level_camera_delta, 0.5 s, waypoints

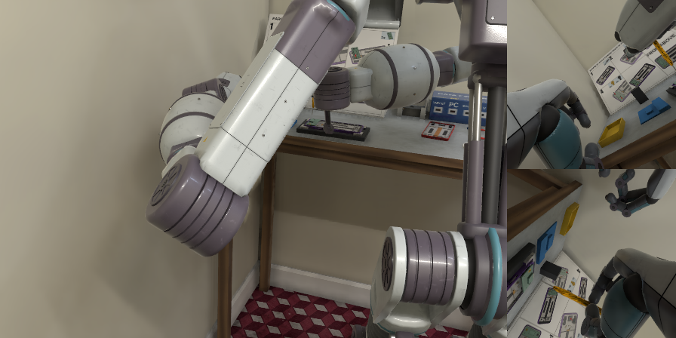R 177 294 1406, 46 9 88, -88 -6 46, 0, tips 26 45 134, 28 67 135, 9 56 78. L -46 375 1366, 4 73 68, -15 68 -72, 15, tips 24 -33 133, 26 -83 135, 8 -54 93. Base. Camera 1254, 1 37 93, 100 -3 0

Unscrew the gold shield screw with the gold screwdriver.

R490500494505493491500t501506497i501495497m500500500 L500500500500500500501t500500500i500500500m500500500 B500500500
